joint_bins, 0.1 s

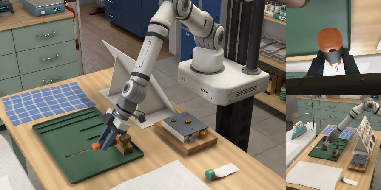R joints -24 49 89 -62 21 84, 739 225 96, 58 -8 -81, 11 99 -3, 32. Torso joints 609. Base. Camera 1240 1314 933, -46 -75 -47, -84 54 -2

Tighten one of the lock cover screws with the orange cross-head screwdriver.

125 119 126 143 144 113 3 128 128 128 128
